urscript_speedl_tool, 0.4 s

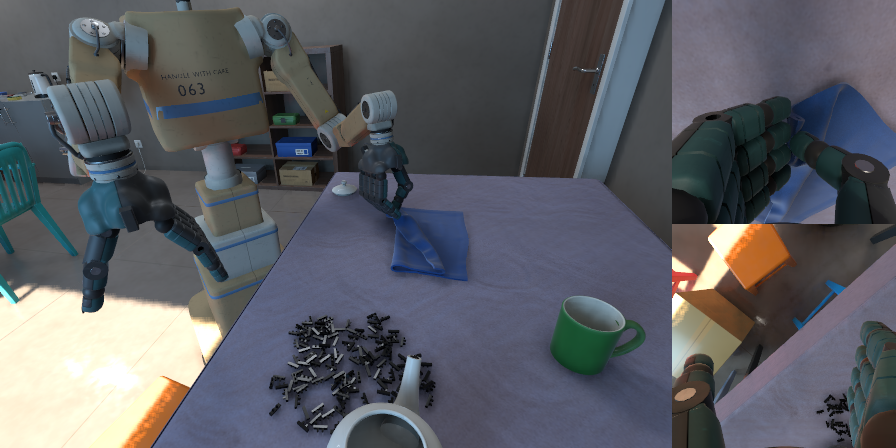R -321 336 461, 0 100 0, 86 0 51, 156, tips 0 -96 181, 43 93 184, 14 93 184, -14 93 184, -43 93 184. L 118 436 865, 9 99 -11, 90 -3 43, 0, tips 0 20 177, 43 -3 182, 14 -3 182, -14 -3 182, -43 -3 182. Camera 490, -3 49 87, 100 7 0

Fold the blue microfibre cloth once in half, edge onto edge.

speedl(in_tool([-0.001, 0.001, 0.000, 0.00, 0.00, 0.00]), a=5) # right
rq_move(0) # right
set_thumb([0.000, 0.000, 0.000]) # right
set_index([0.000, 0.000, 0.000]) # right
set_middle([0.000, 0.000, 0.000]) # right
set_ring([0.000, 0.000, 0.000]) # right
set_little([0.000, 0.000, 0.000]) # right
speedl(in_tool([-0.045, 0.139, -0.028, 0.07, 0.16, 0.64]), a=5) # left
rq_move(255) # left
set_thumb([0.000, 0.000, 0.000]) # left
set_index([0.000, 0.000, 0.000]) # left
set_middle([0.000, 0.000, 0.000]) # left
set_ring([0.000, 0.000, 0.000]) # left
set_little([0.000, 0.000, 0.000]) # left
